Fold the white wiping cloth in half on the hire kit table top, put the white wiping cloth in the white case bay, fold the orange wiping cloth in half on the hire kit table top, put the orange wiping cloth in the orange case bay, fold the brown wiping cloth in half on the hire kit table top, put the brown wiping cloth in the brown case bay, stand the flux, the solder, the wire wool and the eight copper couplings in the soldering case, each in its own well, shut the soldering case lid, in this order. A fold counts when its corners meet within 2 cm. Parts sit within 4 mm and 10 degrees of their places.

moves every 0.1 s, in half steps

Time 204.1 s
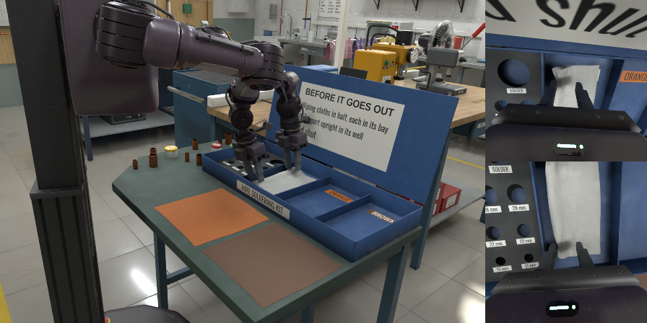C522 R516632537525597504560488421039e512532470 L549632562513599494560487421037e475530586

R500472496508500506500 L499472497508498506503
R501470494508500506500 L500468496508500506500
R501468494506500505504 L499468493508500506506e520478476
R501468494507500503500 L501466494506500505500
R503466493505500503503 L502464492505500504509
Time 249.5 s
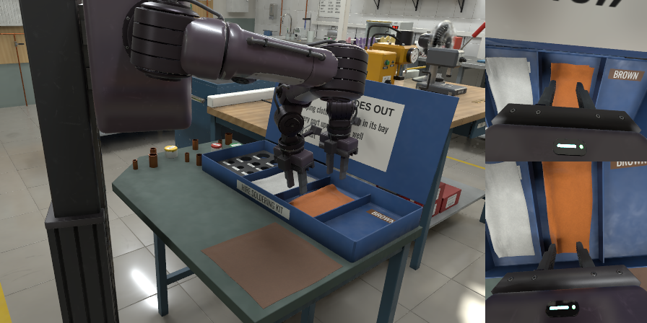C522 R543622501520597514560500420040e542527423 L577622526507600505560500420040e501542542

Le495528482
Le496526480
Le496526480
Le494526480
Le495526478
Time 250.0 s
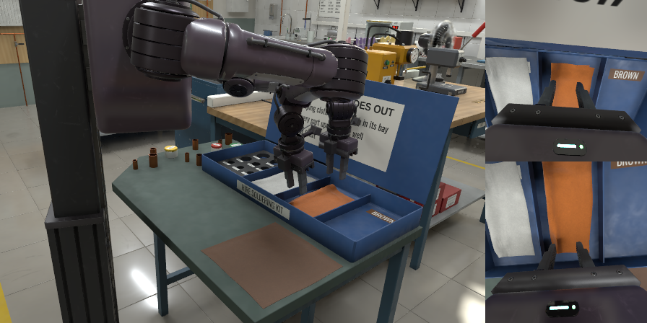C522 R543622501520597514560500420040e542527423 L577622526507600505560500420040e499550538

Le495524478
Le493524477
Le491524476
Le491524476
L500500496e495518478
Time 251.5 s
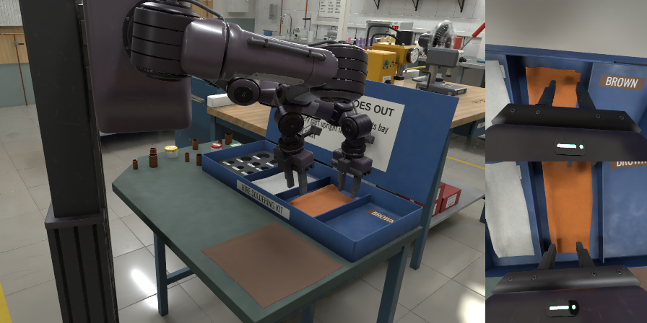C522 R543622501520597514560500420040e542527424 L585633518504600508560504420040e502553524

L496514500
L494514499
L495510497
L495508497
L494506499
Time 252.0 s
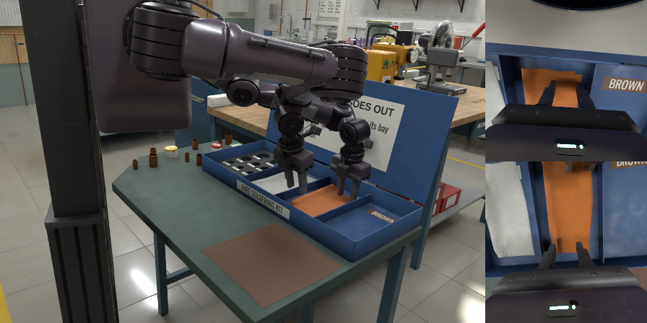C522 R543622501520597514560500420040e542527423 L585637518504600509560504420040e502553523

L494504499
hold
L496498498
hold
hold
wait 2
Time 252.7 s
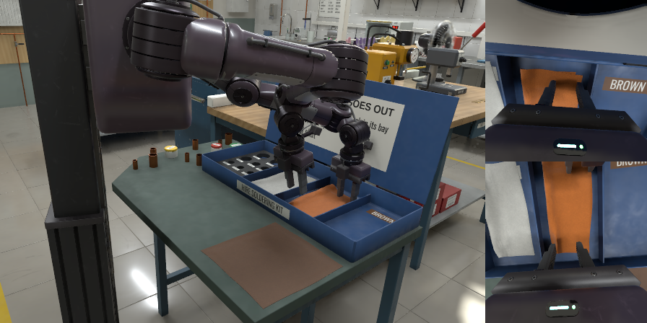C522 R543622501520597514560500420040e542527423 L585638518504600509560504420040e502553523

L494496499
hold
L494496499
L494496499
hold
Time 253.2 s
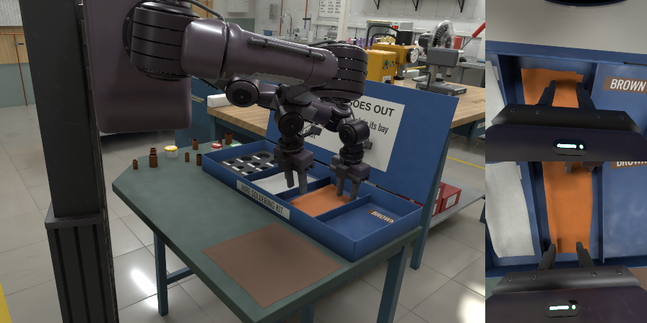C522 R543622501520597514560500420040e542527423 L585638518504600509560504420040e502554523

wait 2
L496500498
L496502498
hold
L496500500
L496500500
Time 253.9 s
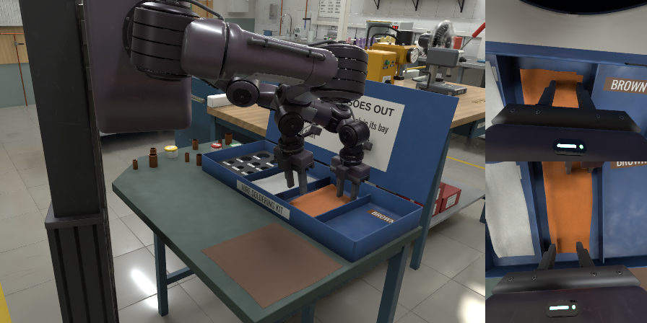C522 R543622501520597514560500420040e542527423 L585638518504600509560504420040e502554523

L494502499
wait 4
L495502497500500500497
hold
L497500496502500501493
L498500495
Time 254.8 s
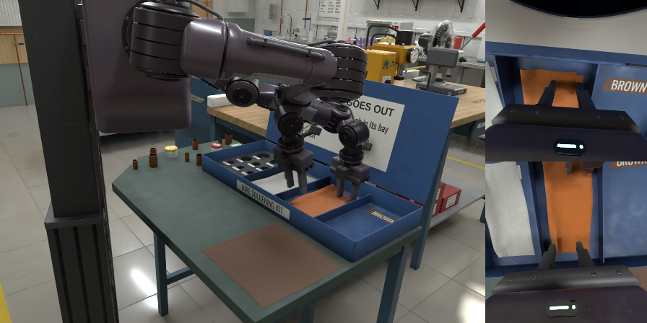C522 R543622501520597514560499420040e542527424 L585639518505600508560504420040e502553522

L498502495500500500490
L495500496
L495500496502500501497
hold
L495500497500500500503
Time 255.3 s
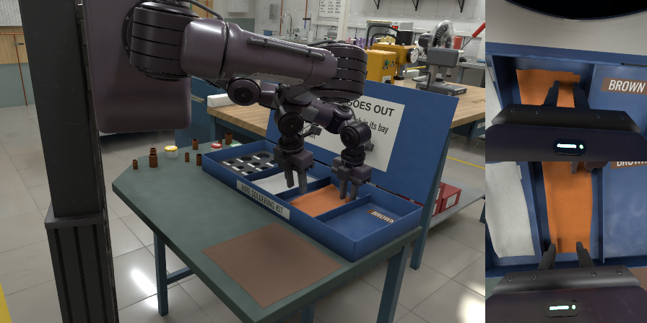C522 R543622501520597514560500420040e542527423 L586639517504600509560504420026e503552521

hold
hold
hold
hold
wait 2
R499496497 L494498499
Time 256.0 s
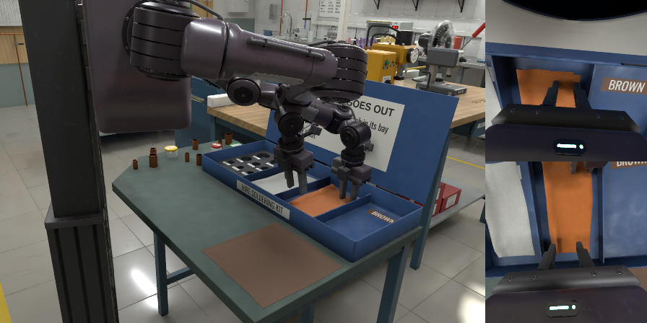C522 R543622501520597514560500420040e542527423 L586639517505600508560504420029e503552521

R499494497 L494494499
R498492499 L494488499502500501500
R499490497 L495480497
R499488497 L496474498
R500488496500500500505 L495472497500498500504
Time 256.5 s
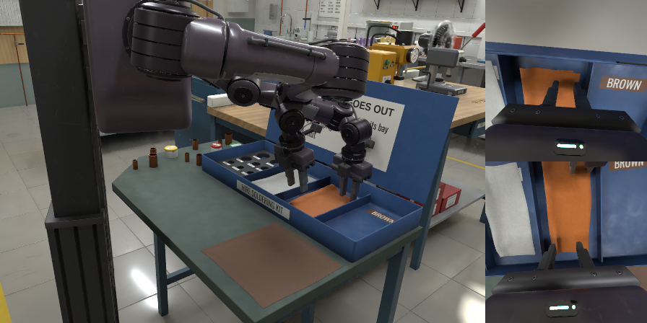C522 R544620501520597515560500420040e543526423 L586636517504599509560505420029e503553522

R500486496 L494470499
R501484494 L492466503500500500509
R502482492 L489462504
R502482492500500500503e504488491 L488460503498500499514
R504482491e504486491 L485456504
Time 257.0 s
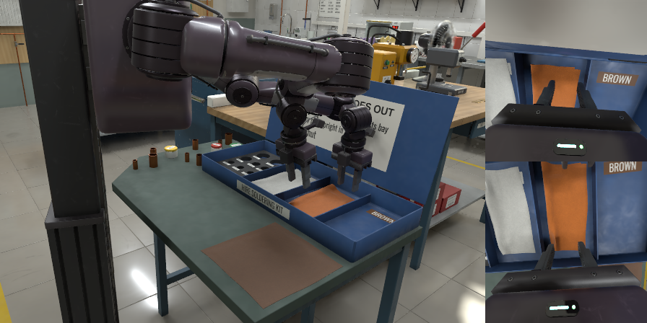C522 R544616499520597515560500420046e544524421 L584626518505600509561504421043e501554525

R508480488e503484493 L483452508498500499504
R507478486e504488486 L483446508496500498500e499502497
R505480485500500500504e505492485 L483442508496500498503e498508486
R505484489 L485452504e500508478
R502488492 L486466502e500506476
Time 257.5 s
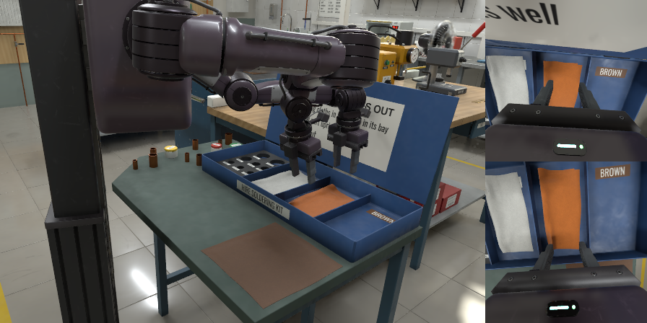C522 R547611496520597515560500420050e545520417 L581613521507600506561501421050e499558523

R500494496 L489482499499500502500e501502485
Le501498498
L496496500500500500500
hold
hold
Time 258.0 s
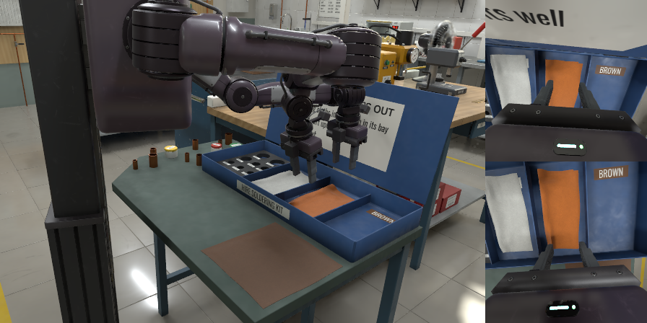C522 R547611496520597514560500420050e545520417 L580611521506600506561501420050e499558520

B496496500
B488488500
B479480499
B472473499
B465466499
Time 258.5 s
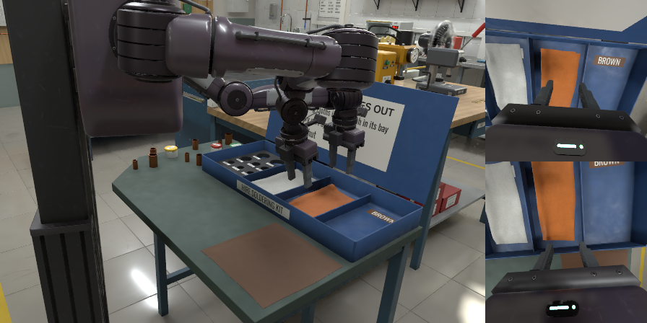C522 R541611486520597514560499420050e539520406 L575611511506600506560501420050e493559509

B460461499
L495496497 B457458499
B455457499
B454456499
B455457499
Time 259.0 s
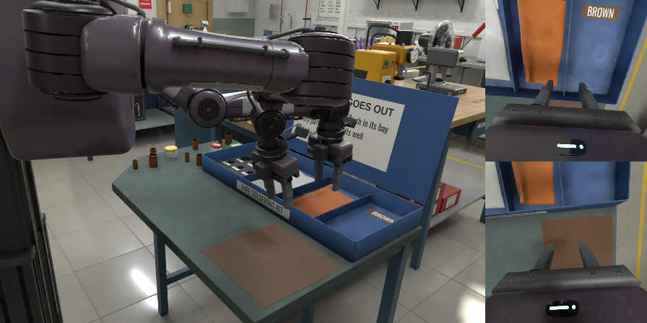C522 R525611456520597514560500420050e523520377 L559611481506600506560501420050e477559481

B458459499
B463463499
B468469499
R501500503 B475476499
L497500505 B482483500
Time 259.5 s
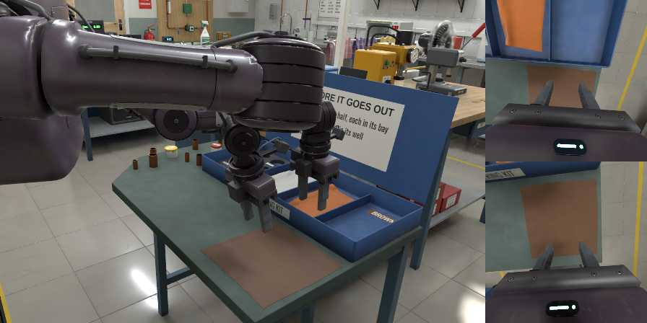C522 R512611431520597515560500420050e509520353 L545611456506600506560501420050e464558457

B491491500
hold
hold
hold
hold
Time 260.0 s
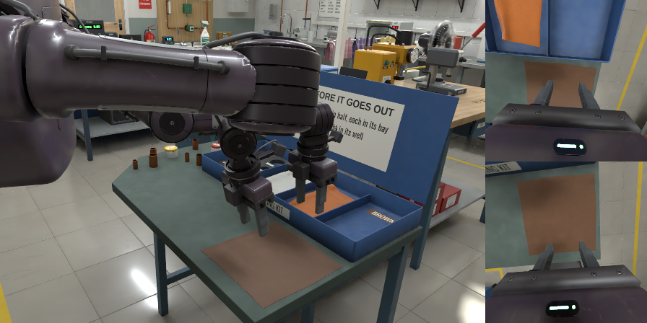C522 R511611430520597514560500420050e507520351 L544611455506600506560501420050e463558454

hold
hold
hold
hold
hold
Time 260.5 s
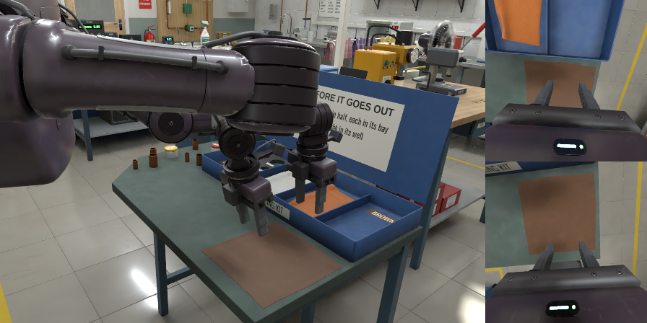C522 R510611429520597514559500420050e507520351 L544611454506600506560501420050e463558454

hold
R494514499 L491512500
R487532500 L487528500e483520512
R482550500499500502500 L482546505e472532513
R481558502 L481556507498500499500e471528519
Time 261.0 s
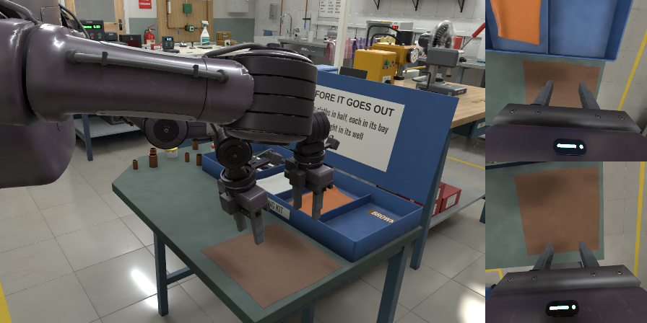C522 R508617429519597514560500420050e507524352 L542617455506600506560501420050e459563456

R482560505 L479558508
R483556503500498500500 L480554504
R486548502 L484546501499500502500
R490542502 L486540502
R494536499501500503500 L493532501
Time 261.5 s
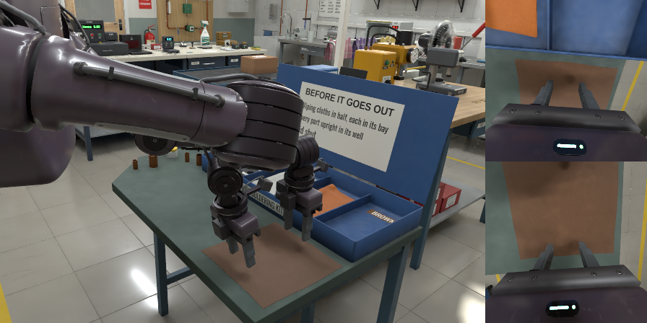C522 R504632431519597514560500420050e504532355 L538632456505600505560501420050e453568460

R497530496e495512506 L496530500
R499522497500500500500 L499522497
R496516498 L498516499
R497510496 L496510498
R499506497 L497504496
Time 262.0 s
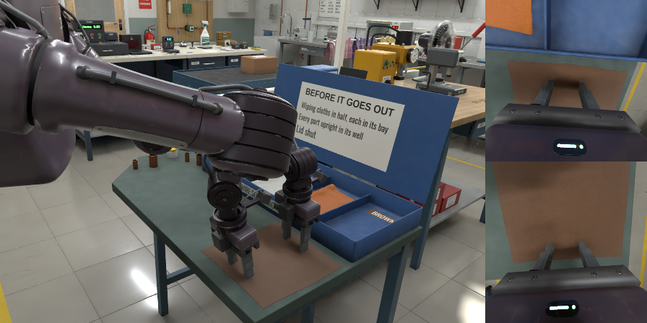C522 R504639430518597514560500420050e503535356 L538638456505600505560501420050e453567462

hold
L498498499
hold
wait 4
L499498497
hold
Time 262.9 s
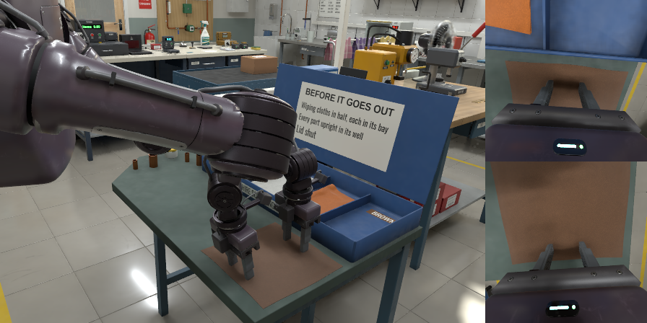C522 R504639430518597514560500420050e503535356 L538639456505600505560501420050e453567462

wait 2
R498500499 L496500498
R498502499 L498502499
R498504499 L498504499
R500504500 L498504499
R500504500 L498504499
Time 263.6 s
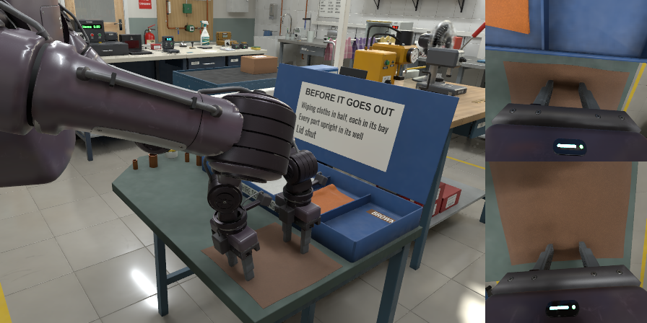C522 R504640430518597514560500420050e503536357 L538640456505600505560501420050e453567462

L498504499
L498506499
hold
L498506499500498500500
hold
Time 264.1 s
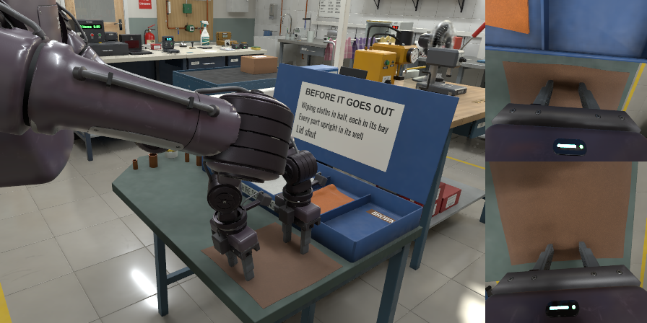C522 R504640430518597514560500420050e503536357 L538640456505600504560500420050e453567462

hold
R500504500500500500495 L498504499500500500495
hold
hold
hold
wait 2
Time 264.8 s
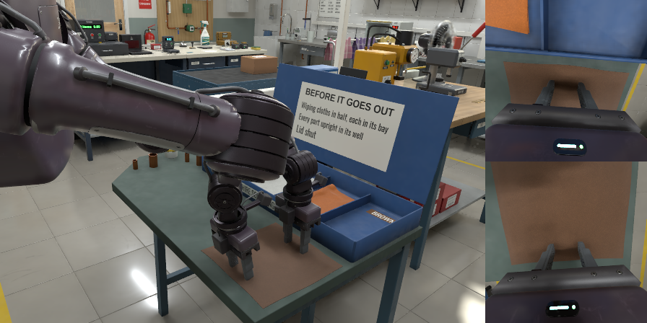C522 R504640431518597514560500420046e503536357 L538640456505600504560500420046e453567462

R501504498500500500495 L496506500500500500495
hold
L496504500
hold
R501506498501500498495 L496506500500500500495
hold
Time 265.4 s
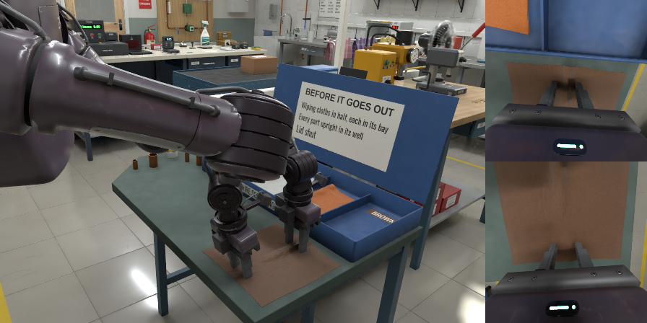C522 R504640431518597514560500420037e503536357 L538640456505600504560500420037e453567462

R499504497
hold
R498504499500500500495 L496506498500500500495
R498506499
hold
L496504498
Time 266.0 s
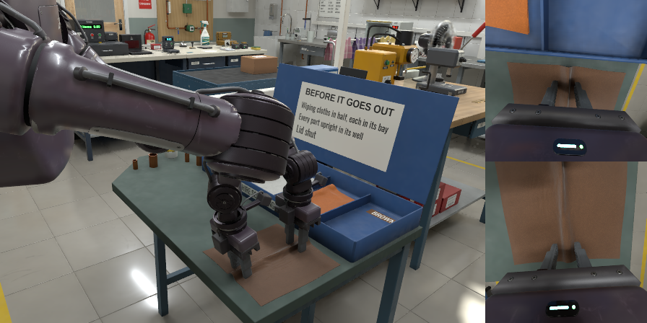C522 R504640431518597514560500420032e503536357 L538640456505600504560500420032e453567462

R499504497500500500495 L496504498500500500495
L496506498
hold
R499506497
R499506497499502502495 L496504500500500500495
hold
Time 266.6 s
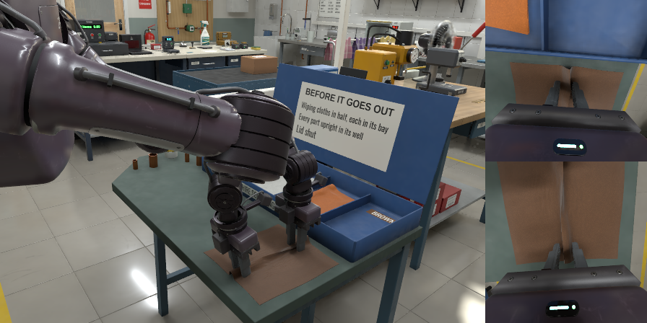C522 R504640431518597514560500420023e503536357 L538640456506600504560500420023e453567462

R499504497500500500500 L496506498
hold
R499506497500500500495 L496506498500498500495
hold
L496504498500500500500
hold
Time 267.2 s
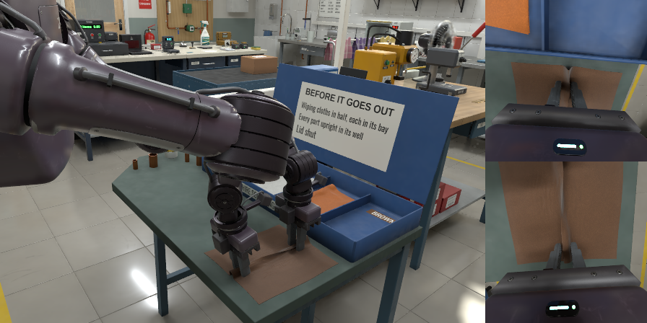C522 R504640431518597514560500420019e503536356 L538640456506600504560500420019e453567462

R499506497500500500495 L496506498500500500495
hold
R499504497 L496506500500500500497
hold
R498506499500500500495 L496506498500500500497
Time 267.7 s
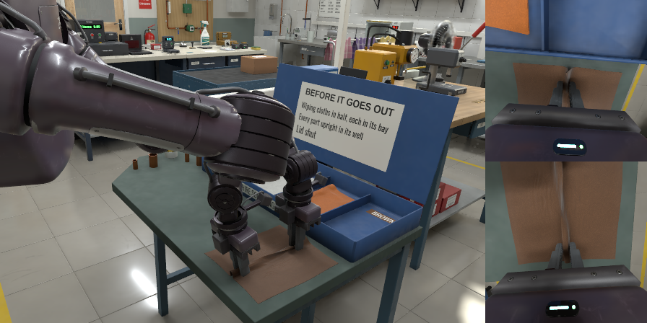C522 R505640431518597514560500420014e503536356 L539640456506600504560500420012e453567462

hold
L496504498
hold
R499504497500500500496 L496506498500500500497
R499504497500500500504 L496506498500500500505
hold
R499506497
R499506497500500500490 L496504498500500500495
hold
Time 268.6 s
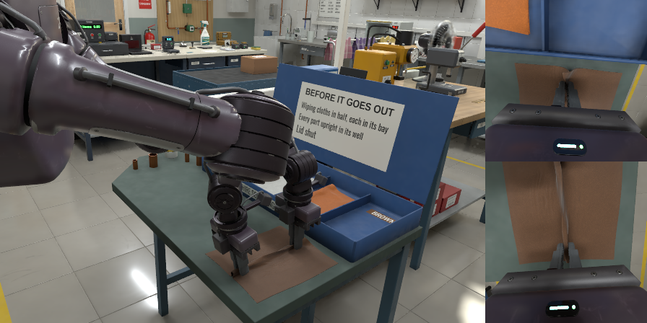C522 R504640431518597514561500420010e503536356 L538640456506600504560500420005e453567462

hold
L496506498
hold
R499504497
hold
R498506499
L495504497
hold
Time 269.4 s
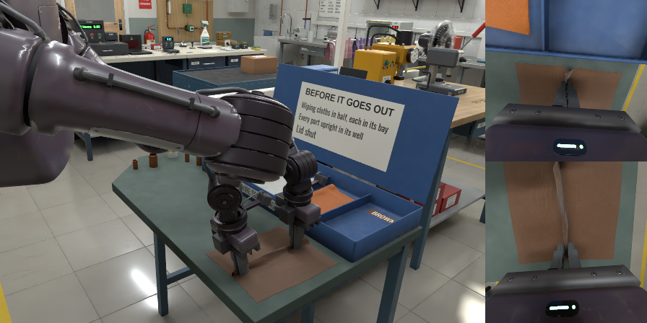C522 R505640431518597514561500420008e503536356 L538640456506600504560500420002e453567462

hold
L496500498500500500514
L496500498499500502507
hold
L497498496500500500507
L498498495500500500500
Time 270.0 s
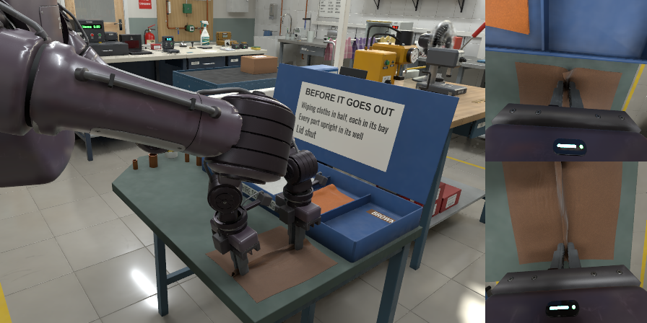C522 R505640431518597514561500420008e503536356 L538640456505600504560500420009e453567462

L500496496500500500508
L503496495
L503498495
hold
hold
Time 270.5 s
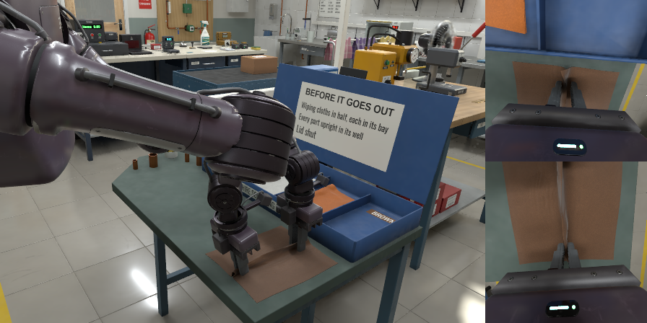C522 R505640431518597514561500420008e503536356 L539640455505600504560500420017e454566461

hold
hold
L498502499
L498504499
L498506499
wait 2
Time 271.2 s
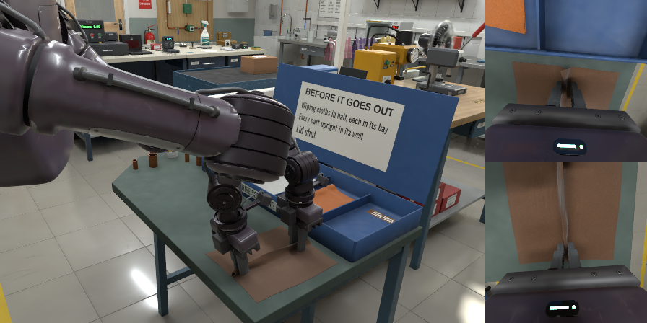C522 R505640431518597514560500420008e503536356 L539640455505600504560500420018e454566461

hold
hold
L498504499
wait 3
L497504501500500500497
hold
L495504502500500500493
L494504504
L494504504500500500497
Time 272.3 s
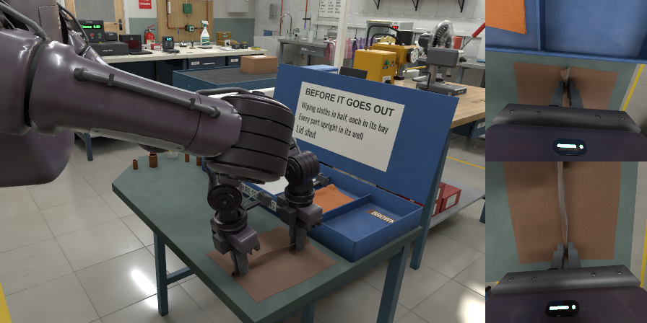C522 R505640431518597514561500420008e503536356 L539640455505600504560500420011e454566462

L494504504
L494506504500500500497
hold
L494506504
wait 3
L494506504502500501500
hold
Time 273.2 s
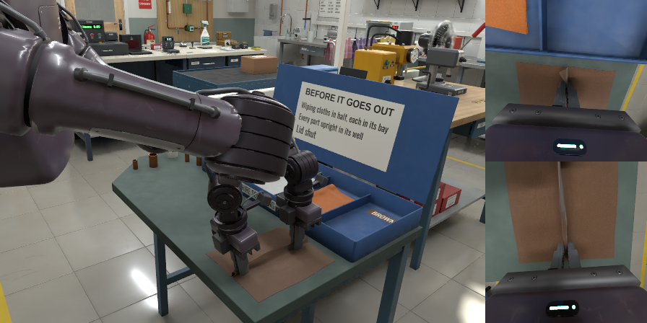C522 R505640431518597514561500420008e503536356 L539640456505600504560500420002e454567462

hold
R499500497 L494498504
R497492496 L494492504
R498482499499502502500 L495482502
R498474499 L496472498
R499472497 L495468496
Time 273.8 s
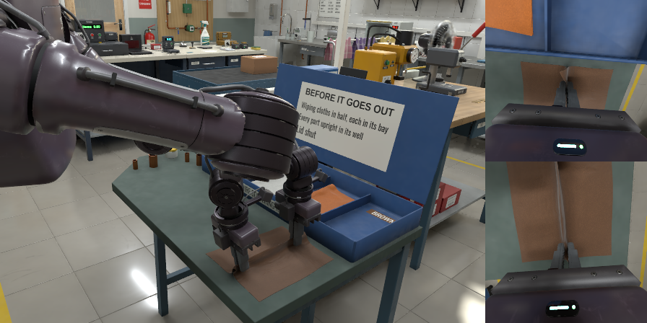C522 R505637431517598514560500420008e503535356 L538637457505600504560500420002e453567462

R498470499 L495470496
R497472501 L497472496
R500474500 L497470496502500501500
R498472499 L496470498
R496470498 L496472498
